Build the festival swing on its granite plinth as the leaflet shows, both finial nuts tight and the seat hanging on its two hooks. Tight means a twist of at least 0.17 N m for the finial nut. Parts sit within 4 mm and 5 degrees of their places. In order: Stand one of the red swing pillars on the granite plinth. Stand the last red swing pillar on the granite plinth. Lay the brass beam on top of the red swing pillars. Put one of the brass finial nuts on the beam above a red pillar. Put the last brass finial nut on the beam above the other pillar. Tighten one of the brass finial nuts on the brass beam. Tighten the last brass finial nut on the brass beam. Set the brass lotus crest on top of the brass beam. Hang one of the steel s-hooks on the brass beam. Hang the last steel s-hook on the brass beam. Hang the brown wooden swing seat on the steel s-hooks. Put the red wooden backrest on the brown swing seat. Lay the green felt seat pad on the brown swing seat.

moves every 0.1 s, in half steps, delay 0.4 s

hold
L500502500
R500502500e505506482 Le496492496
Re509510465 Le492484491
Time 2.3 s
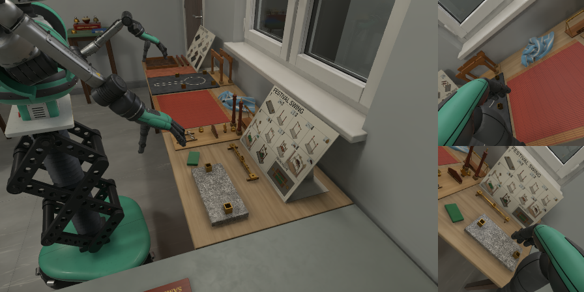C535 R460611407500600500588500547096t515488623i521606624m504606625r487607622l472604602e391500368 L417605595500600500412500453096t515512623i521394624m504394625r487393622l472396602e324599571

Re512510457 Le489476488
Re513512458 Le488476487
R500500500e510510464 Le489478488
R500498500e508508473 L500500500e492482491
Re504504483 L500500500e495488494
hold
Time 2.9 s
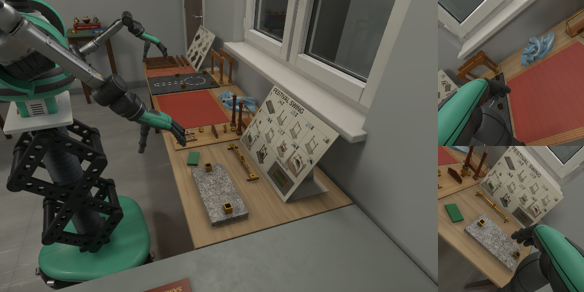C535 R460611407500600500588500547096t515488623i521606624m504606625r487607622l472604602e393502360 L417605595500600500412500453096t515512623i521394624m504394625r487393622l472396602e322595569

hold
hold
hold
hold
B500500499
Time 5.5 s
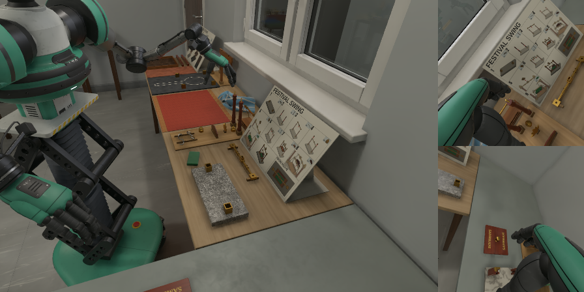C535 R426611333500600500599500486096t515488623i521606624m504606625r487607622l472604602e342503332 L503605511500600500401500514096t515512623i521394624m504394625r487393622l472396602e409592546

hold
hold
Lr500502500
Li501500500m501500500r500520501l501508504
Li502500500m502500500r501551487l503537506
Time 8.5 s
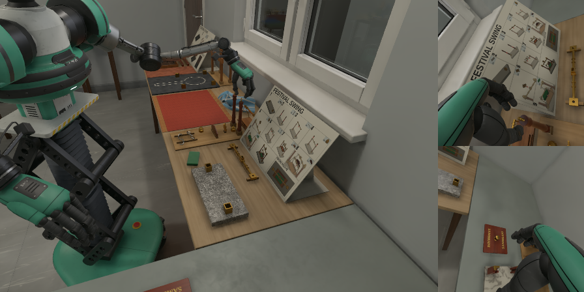C535 R426611333500600500599500486096t515488623i521606624m504606625r487607622l472604602e343503332 L528620521500600500415500553036t515478624i524428625m506427625r490459566l478461559e427586537

L500532500
L500530500
L500528500
L499526501
L499524501
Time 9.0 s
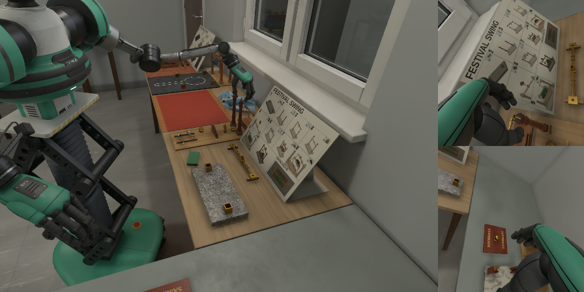C535 R426611333500600500599500486096t515488623i521606624m504606625r487607622l472604602e343503332 L528626521500600500415500553038t515479624i524427625m507426625r490459566l478461560e426588537

L500516500
hold
hold
hold
hold
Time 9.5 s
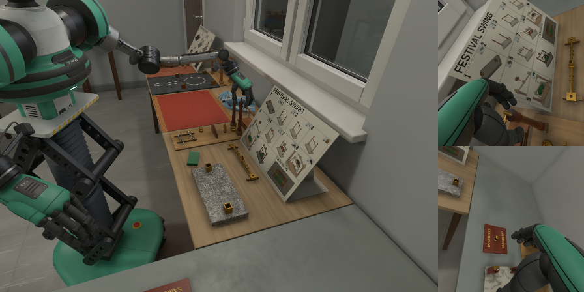C535 R426611333500600500599500486096t515488623i521606624m504606625r487607622l472604602e343503332 L528632521500600500415500553038t515479624i524427625m507426625r490459566l478461560e426589536

hold
hold
L501498499
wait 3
Lt500495500i500505500m500505500
hold
Li500505500m500505500
Lt500496500i500505500m500505500
Li500505500m500505500
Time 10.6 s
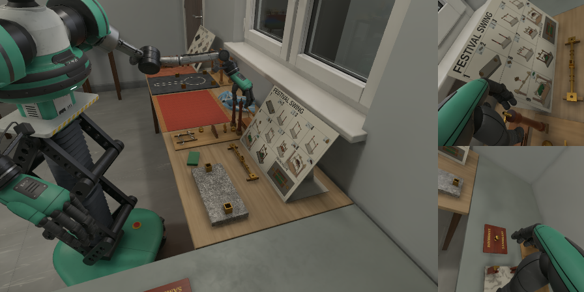C535 R426611333500600500599500486096t515488623i521606624m504606625r487607622l472604602e343503332 L528632521500600500415500553038t515479624i524427625m507426625r490459566l478461560e426589535

Lt500496500i500505500m500505500
Lt499496500i500505500m500505500
Lt499496500i500505500m500505500
Lt500496500i500506500m500505500
Lt500501500i500504500m500501500
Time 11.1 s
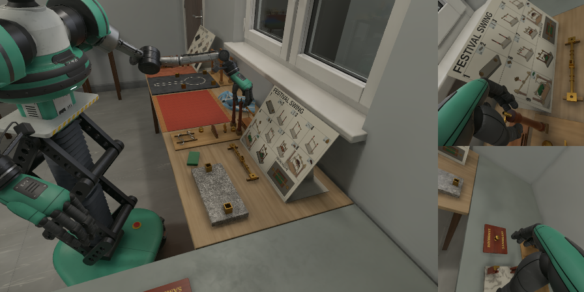C535 R426611333500600500599500486096t515488623i521606624m504606625r487607622l472604602e343503332 L528632521500600500415500553022t516473624i524435626m506435625r490459566l478461560e426589535

Lt501492497i499504498m500503498r500500499l501500499
Lt502483495i499506497m499506497r500500497l501500497
Lt502479494i498507497m499507497
Lt502482494r500500497l501500497
Lt502482494i498510496m500509496r500500497l501500498
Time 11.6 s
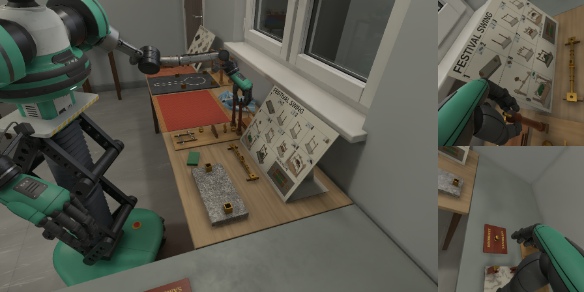C535 R426611333500600500599500486096t515488623i521606624m504606625r487607622l472604602e343503332 L528632521500600500415500553015t515471625i524441626m507440626r490459566l478461560e426589535

L499492501l500500498
L499478501r500500497l500500498
L500464500t502481494l500500498
L500456500i498511497r500500497l500499498
L499458501t502481493m499510496l500499498
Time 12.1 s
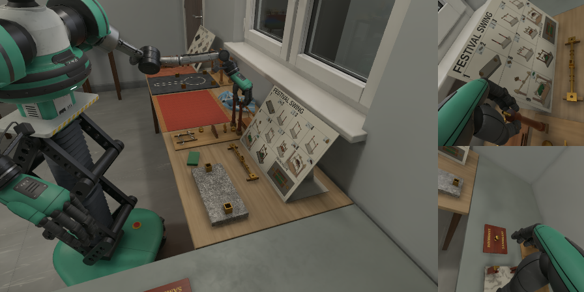C535 R426611333500600500599500486096t515488623i521606624m504606625r487607622l472604602e343503332 L528632521500600500415500553012t515468624i524440625m506440625r490460562l479461556e426589535

L500466500t502480493i498511496r499499498l500499498
L500478500
hold
Lr500499499l500499499
hold
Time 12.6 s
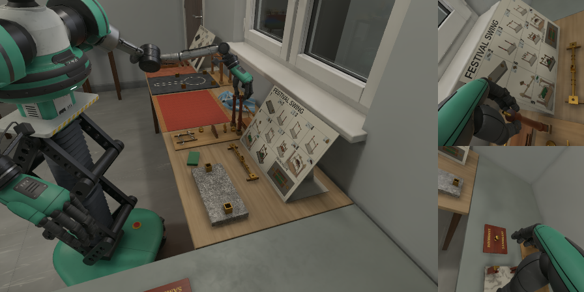C535 R426611333500600500599500486096t515488623i521606624m504606625r487607622l472604602e343503332 L528623521500600501415500553012t515468624i524441626m506440625r491460558l479460552e426587537

hold
L495492480499498499500r500498499
L488486457497496497500
L482482433499494499500
L477478415499494499500
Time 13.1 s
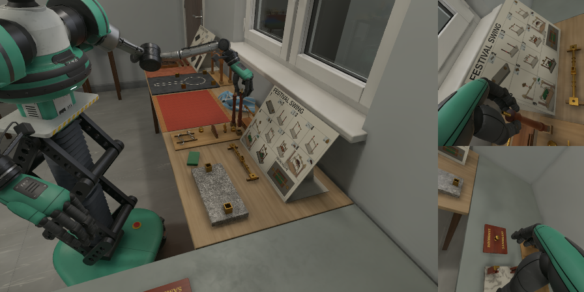C535 R426611333500600500599500486096t515488623i521606624m504606625r487607622l472604602e343503332 L528621521500600500415500553012t515468624i524441625m506440625r490458556l478459551e427587537

L477478401497492497500
L478480393499492499500
L478484387499492499500
L481486385499494501500
L482492383499494501500
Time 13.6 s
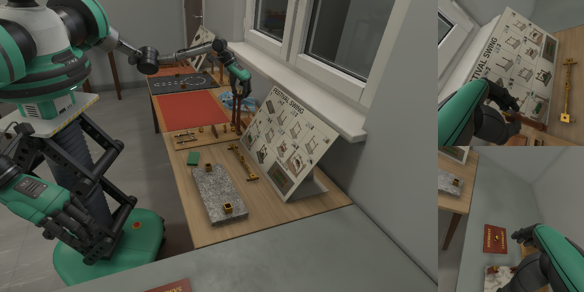C535 R426611333500600500599500486096t515488623i521606624m504606625r487607622l472604602e343503332 L523616502503600499412503548012t515468624i524441625m506440625r490457556l478458551e424591535

L487494385501494501500
L489500385501496501500
L491502384500496503500
L489504385
L491504386501498501500
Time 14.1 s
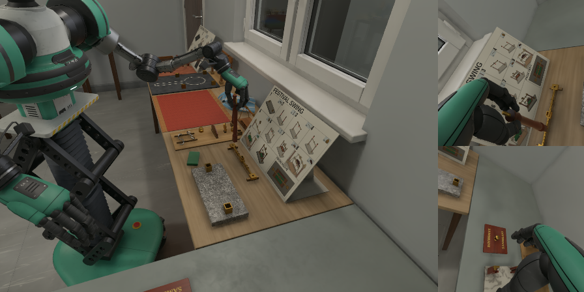C535 R426611333500600500599500486096t515488623i521606624m504606625r487607622l472604602e343503332 L519614474503600498410503543012t515468624i524441625m506440625r490457556l478458551e426595526

L492504385501500501500
L492504382500502503500e532474438
L491504384501502501500e539458451
L492502388501504501500e531462442
L491500389500506500500e517472427
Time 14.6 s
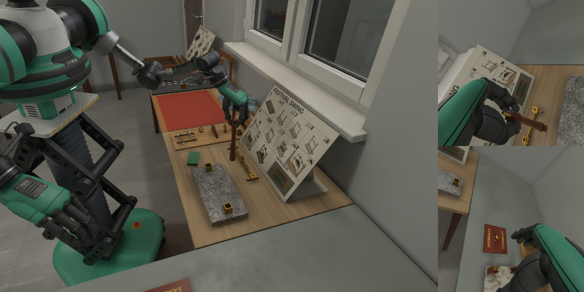C535 R426611333500600500599500486096t515488623i521606624m504606625r487607622l472604602e343503332 L516615440500600500409500540012t515468624i524441625m506440625r490457556l478458551e434595504

L488496389499508499500
L487490400497508497500
L487490417497508497500e510466455
L490500442499506496500e514468479
L493510466497504497500e512478492
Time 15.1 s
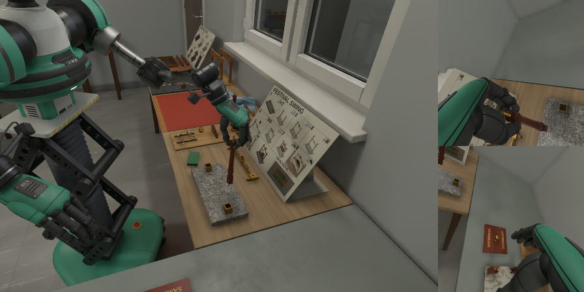C535 R426611333500600500599500486096t515488623i521606624m504606625r487607622l472604602e343503332 L513615409499600501410498544012t515468624i524441625m506440625r490457556l478458551e441586486

L498522486e508490503
L500528497e505492509
L501520501e504496507
hold
hold
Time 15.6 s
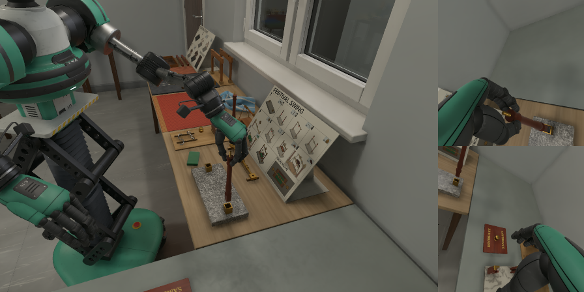C535 R426611333500600500599500486096t515488623i521606624m504606625r487607622l472604602e343503332 L511617395501600500413501549012t515468624i524441625m506440625r490457556l478458551e444579479

hold
L499500501
L499504501501504499500
L500506500501506499500t501480493
L500508500
L499510501500502500500
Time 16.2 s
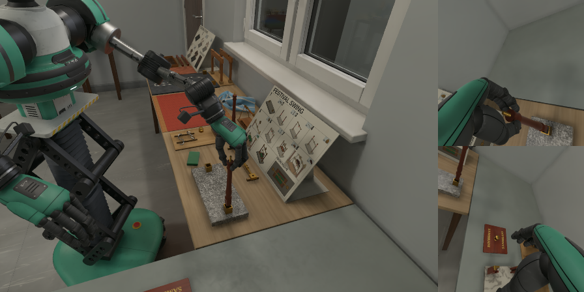C535 R426611333500600500599500486096t515488623i521606624m504606625r487607622l472604602e343503332 L511619395501600499413501549012t515468624i524441625m506440625r490457556l478458551e444579480

L499512501500502500500
L500510500
L500510500
L500510500
L500510500
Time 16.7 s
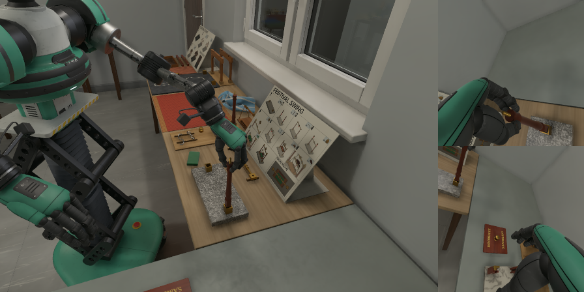C535 R426611333500600500599500486096t515488623i521606624m504606625r487607622l472604602e343503332 L511622395501600500414501551012t514468624i524441625m506440625r490457556l478458551e444580480

L500510500
L500510500
L500512500
L500512500
L499510501
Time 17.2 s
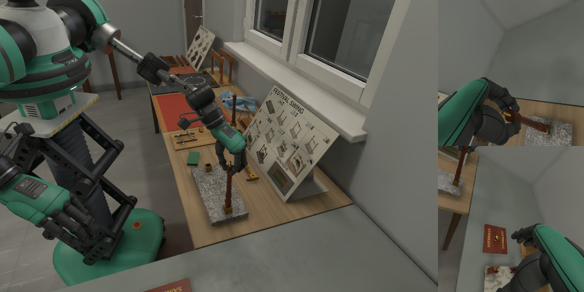C535 R426611333500600500599500486096t515488623i521606624m504606625r487607622l472604602e343503332 L511625395501600500414501552012t514468624i524441625m506440625r490457556l478458551e443580480

L499510501
L500510500e503496500
L500510500e504494502
hold
L500500500500500500500
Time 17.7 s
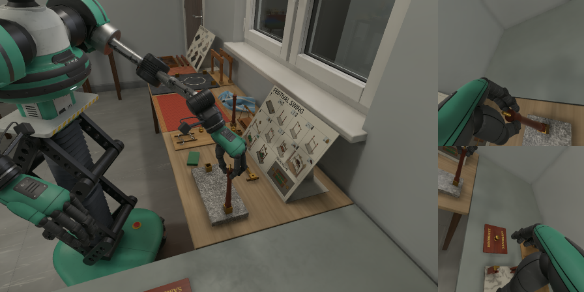C535 R426611333500600500599500486096t515488623i521606624m504606625r487607622l472604602e343503332 L511628395501600500414501552012t514468624i524441625m506440625r490457556l478458551e443582480

hold
hold
hold
hold
hold
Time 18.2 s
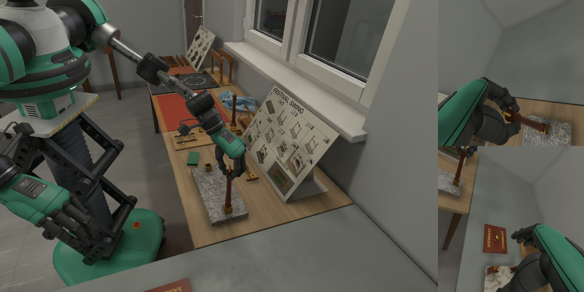C535 R426611333500600500599500486096t515488623i521606624m504606625r487607622l472604602e343503332 L511628395502600500414502552012t514468624i524441625m506440625r490457556l478458551e443581480

Lt502482494m500509496
Lt501492498i499505499m500504499
Lt500501500i500499500m500499500
Li500499500
Lt500501500i500498500m500498500
Lt500502500i500498500m500498500
Lt500503500i500496500m500496500
Lt500509500i500490500m500490500r500502504l500501504
Lt501509500i500489500m500490500r500501503l500501503
Lt501506500r500502506l501502506
Lm501497500l500500503
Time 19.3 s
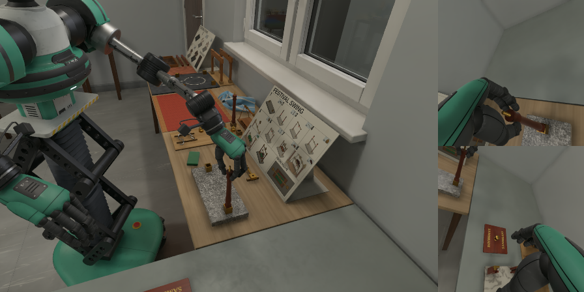C535 R426611333500600500599500486096t515488623i521606624m504606625r487607622l472604602e343503332 L511629395502600500414502552017t514470624i524439625m506438625r490457556l478458551e443581480

Lr500500504l500500503
Lr500500502l500500502
L500488500r500500502
L499472501r500500502
L501458501r500500502l501500501
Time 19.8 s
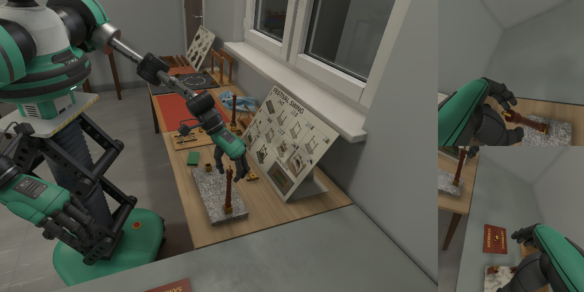C535 R426611333500600500599500486096t515488623i521606624m504606625r487607622l472604602e343503332 L511629395502600500414502552037t515479624i524427625m506427625r490459562l478460556e443581480

L501450501r500501501
L500454500r500501501
L500466500501500501500l500501501
L500480500
hold
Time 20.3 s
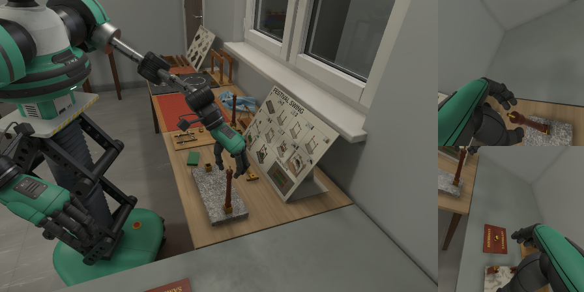C535 R426611333500600500599500486096t515488623i521606624m504606625r487607622l472604602e343503332 L511622395502600500414502552038t515479624i524427625m507427625r490459565l479460559e445578481

hold
hold
hold
hold
hold
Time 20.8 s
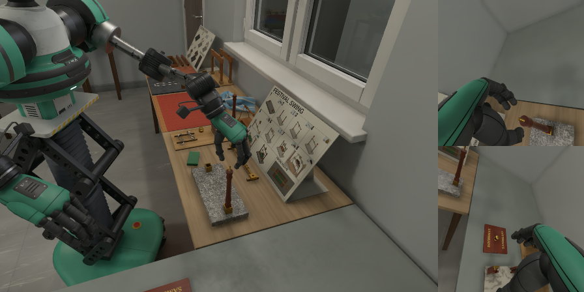C535 R426611333500600500599500486096t515488623i521606624m504606625r487607622l472604602e343503332 L511616395501600500414501552038t515479624i524427625m507427625r490460566l479461560e445577480

hold
L505500523499500499500
L512500549497498500500
L519500574497498500500
L523498590496498498500
L522498604496498498500
L522496610496498498500e492508592
L522494613e489502592
L519494615499498499500e485500587
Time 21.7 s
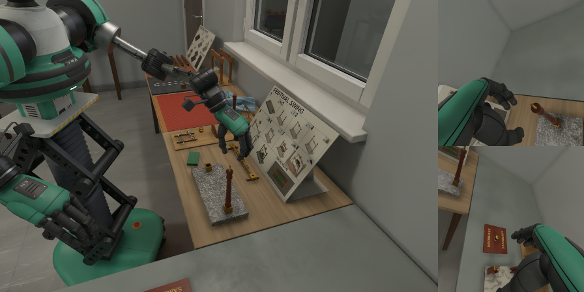C535 R426611333500600500599500486096t515488623i521606624m504606625r487607622l472604602e343503332 L515616409502600498414503551038t515479624i524427625m507427625r490460566l479461560e446580493

L516496618499498499500
L513494618
L509492616501502499500
L505492618503502497500
L504492616503502497500
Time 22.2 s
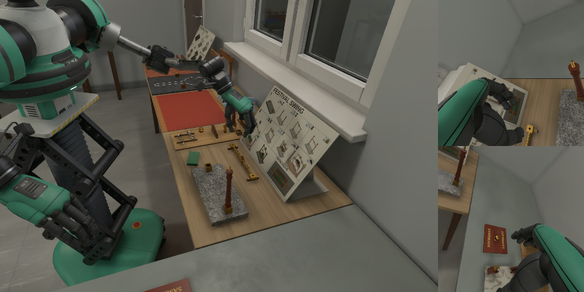C535 R426611333500600500599500486096t515488623i521606624m504606625r487607622l472604602e343503332 L520615440505600495413506549038t515479624i524427625m507427625r490460566l479461560e442582517

L502492618503502500500
L501494619503502500500
L499494617504502499500e462470562
L496498617506504500500
L496498617
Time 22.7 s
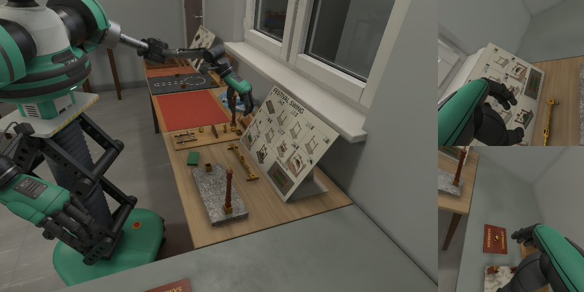C535 R426611333500600500599500486096t515488623i521606624m504606625r487607622l472604602e343503332 L522613468507600497414507550038t515479624i524427625m507427625r490460566l479461560e434580534

L496500617503502503500
L498500619503502503500
L499502617503502506500
L501504616501500507500
L502506609500500506500
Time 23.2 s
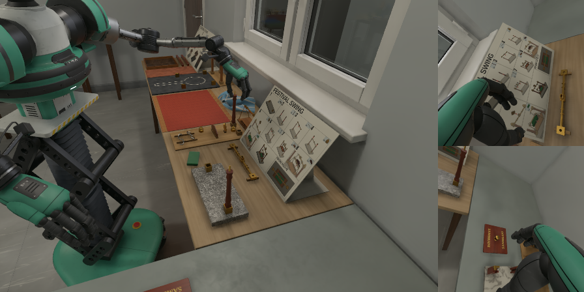C535 R426611333500600500599500486096t515488623i521606624m504606625r487607622l472604602e343503332 L521612504507600500415506553038t515479624i524427625m507427625r490460566l479461560e422571552

L503508595498500504500
L501514572498500504500
L501522548
L500528524501498501500
L500530506
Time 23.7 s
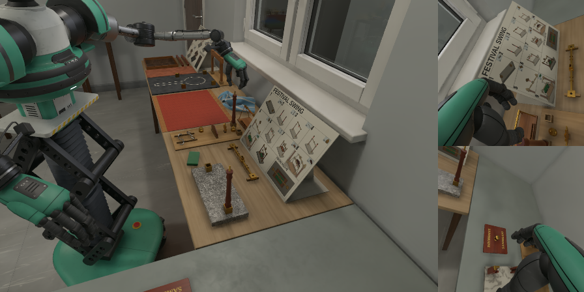C535 R426611333500600500599500486096t515488623i521606624m504606625r487607622l472604602e343503332 L521613533502600500416502554038t515479624i524427625m507427625r490460566l479461560e418568556

L499522499501500501500
hold
L500500500500500500500
L500498500
hold
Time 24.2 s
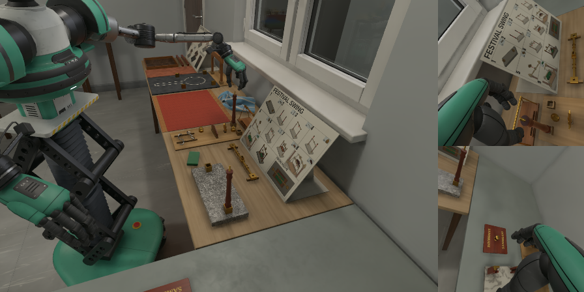C535 R426611333500600500599500486096t515488623i521606624m504606625r487607622l472604602e343503332 L521620540500600500415500553038t515479624i524427625m507427625r490460566l479461560e419569556

hold
L500514500
L500528500
L500534500
L501532499
L500530500
L500526500
L500524500
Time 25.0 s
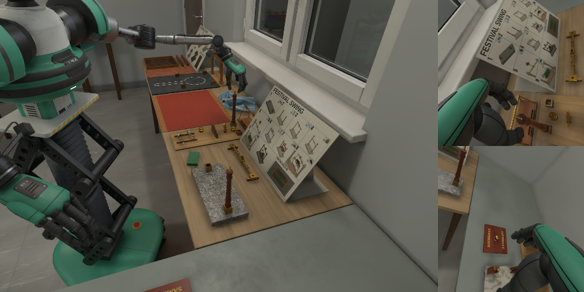C535 R426611333500600500599500486096t515488623i521606624m504606625r487607622l472604602e343503332 L521623540500600500415500553038t515479624i524427625m507427625r490460566l479461560e419571555

L500522500
hold
hold
hold
L500500500t500497500i499503500m500503500
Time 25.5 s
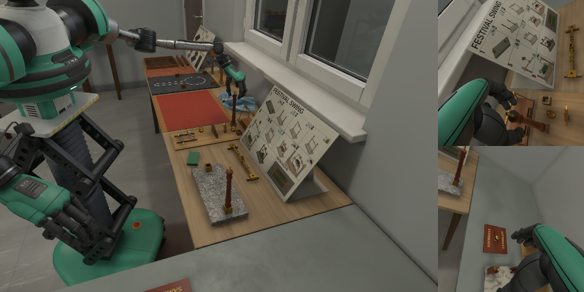C535 R426611333500600500599500486096t515488623i521606624m504606625r487607622l472604602e343503332 L521631540500600500415500553038t515479624i524427625m507427625r490460566l479461560e419573553

Lt500495500i499505500m500505500
Lt500495500i500505500m500505500
Lt500496500i500505500m500505500
Lt500496500i500505500m500505500
Lt500496500i500505500m500505500
Lt500496500i500505500m500506500
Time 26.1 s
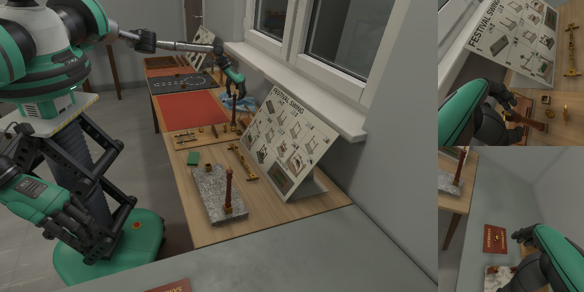C535 R426611333500600500599500486096t515488623i521606624m504606625r487607622l472604602e343503332 L521633540500600500415500553031t515476624i523430625m507430625r490460566l479461560e420574553

Lt500496500i500505500m500506500
Lt500496500i500506500m500506500
Lt500501500i500506500m500501500
Lt500495499i500502499m500503499
Lt501486496i499504498m499506497r500500498l500499498
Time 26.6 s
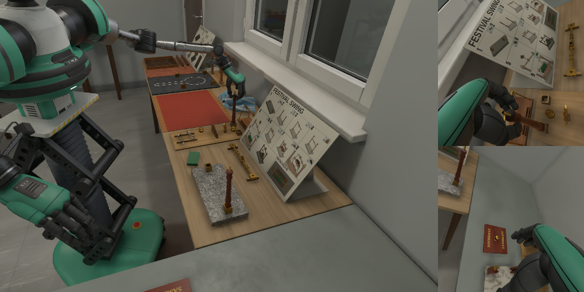C535 R426611333500600500599500486096t515488623i521606624m504606625r487607622l472604602e343503332 L521633540500600500415500553019t515471624i524437626m507437626r490460566l479461560e420574553

Lt502481494i499505497m499507496r500500497l501500497
Lt502484495i498507498l501499497
Lt501484495i498508497m500508496r500500497l501499497
L500496500t501485496r500500497
L500484500m500508497r500500497l500500498
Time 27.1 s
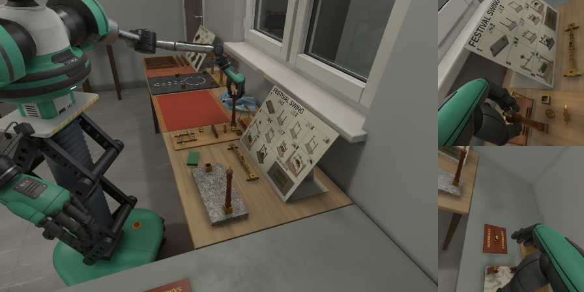C535 R426611333500600500599500486096t515488623i521606624m504606625r487607622l472604602e343503332 L521633540500600500415500553013t515469624i524441625m506441626r490460565l479461559e420574553

L499470501r500500497l500500498e500482511
L499460501
L500456500r500499497l500499498
L500462500
L500470500
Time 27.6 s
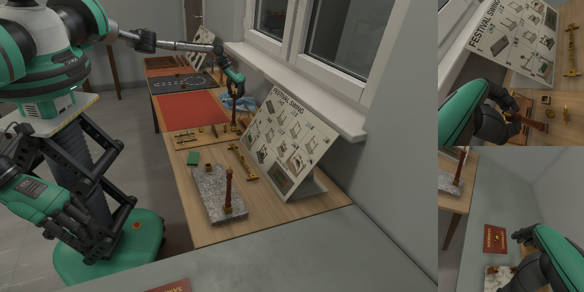C535 R426611333500600500599500486096t515488623i521606624m504606625r487607622l472604602e343503332 L521631540500600500415500553013t515468624i523441625m506441625r490460561l479460555e419574553

L500484500r499499499l500499498
hold
hold
Lr500499499
L499498496
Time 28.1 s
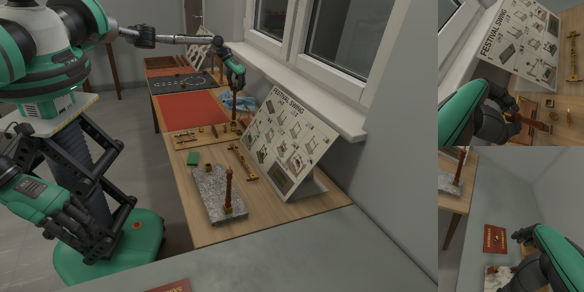C535 R426611333500600500599500486096t515488623i521606624m504606625r487607622l472604602e343503332 L521621540500600500415500553013t515469624i523441625m506441625r490459557l479459552e419569555

L494492479500502497500
L488484457500502494500
L480476431499504493500
L474472410498504491500
L468472394499504490500t501483495r500499500
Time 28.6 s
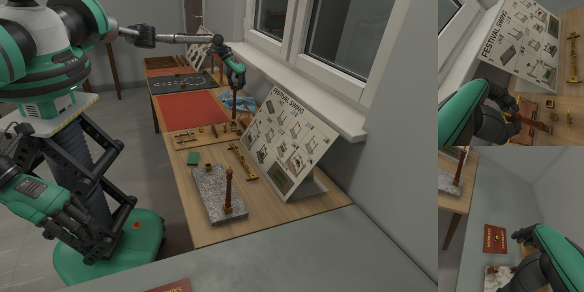C535 R426611333500600500599500486096t515488623i521606624m504606625r487607622l472604602e343503332 L521621539500600500415500553013t515469624i523441625m506441625r490458556l478458551e419569555

L464474387500504492500t502481493i499509497m499509496
L461476384500502494500t502479493i498510497m499510496
L461480381t502478492i498511496m499511495
L461486381499500499500
L460492382500498500500t502479492m500511495
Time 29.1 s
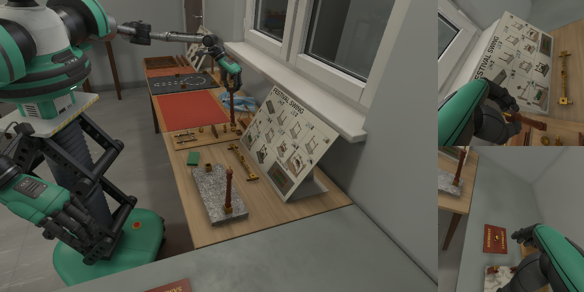C535 R426611333500600500599500486096t515488623i521606624m504606625r487607622l472604602e343503332 L515614517508600500417507556013t515468624i524441625m506441625r490457556l478458551e413567559

L461496384501498501500e534532466
L461500384501496504500
L462504385501494507500
L462508388501494510500
L469510395500494511500
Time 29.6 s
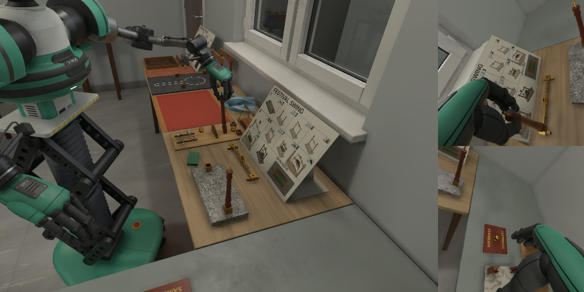C535 R426611333500600500599500486096t515488623i521606624m504606625r487607622l472604602e343503332 L503611482510599501417508556012t515468624i524441625m506441626r490457556l478458551e418573554

L477510407498494510500
L485514430498496507500
L489520456498498504500
L495528480500498503500
L499532496
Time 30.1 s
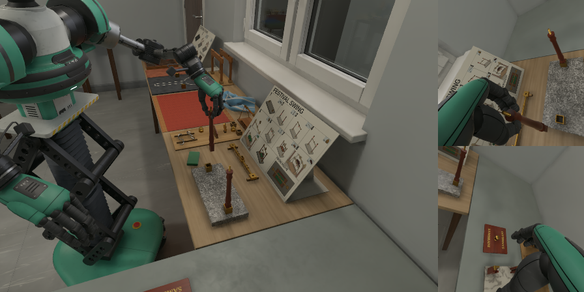C535 R426611333500600500599500486096t515488623i521606624m504606625r487607622l472604602e343503332 L494613453502600501414501551012t515468624i524441625m506441626r490457556l478458551e430584537

L499522501
hold
hold
hold
L501504501497500497500
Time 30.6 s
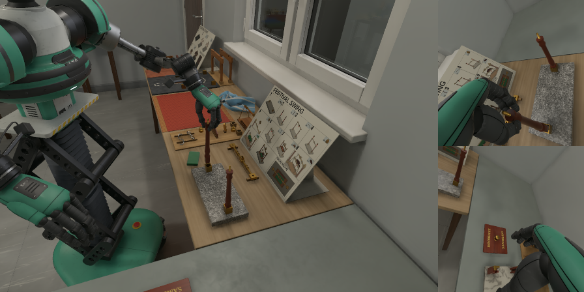C535 R426611333500600500599500486096t515488623i521606624m504606625r487607622l472604602e343503332 L493620447499600501413499549012t515468624i524441625m506441626r490457556l478458551e430587532

L503508500497502494500
hold
L500500500
hold
hold
L500502500
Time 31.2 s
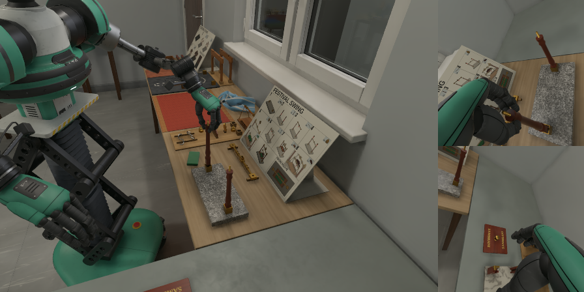C535 R426611333500600500599500486096t515488623i521606624m504606625r487607622l472604602e343503332 L493621447502600500413502550012t515468624i524441625m506441626r490457556l478458551e429588533

L500506500
L499510501
L499512501
L500512500
L500510500
L500510500
